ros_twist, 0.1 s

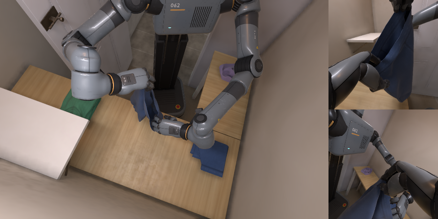R 412 -212 1313, -23 28 -93, -16 94 32, 0, tips 16 46 120, 24 56 125, 6 56 124, -13 51 121. L 498 -142 1132, -58 -17 -79, -5 98 -18, 23, tips 17 -27 124, 25 -66 125, 6 -67 125, -14 -65 121. Base. Camera 718 -217 1887, -32 11 -94, 11 99 8

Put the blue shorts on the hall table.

right_twist: {linear: {x: 0.000, y: 0.000, z: 0.000}, angular: {x: 0.00, y: 0.00, z: 0.00}}
right_gripper: {position: 0.000}
right_thumb: {thumb_x: 0.000, thumb_y: 0.000, thumb_z: 0.000}
right_index: {index_x: 0.000, index_y: 0.000, index_z: 0.000}
right_middle: {middle_x: 0.000, middle_y: 0.000, middle_z: 0.000}
right_ring: {ring_x: 0.000, ring_y: 0.000, ring_z: 0.000}
left_twist: {linear: {x: -0.001, y: -0.014, z: 0.006}, angular: {x: 0.00, y: 0.00, z: 0.00}}
left_gripper: {position: 0.015}
left_thumb: {thumb_x: 0.000, thumb_y: 0.000, thumb_z: 0.000}
left_index: {index_x: 0.000, index_y: 0.000, index_z: 0.000}
left_middle: {middle_x: 0.000, middle_y: 0.000, middle_z: 0.000}
left_ring: {ring_x: 0.001, ring_y: 0.015, ring_z: 0.000}
cmd_vel: {linear: {x: 0.000, y: 0.000}, angular: {z: 0.00}}
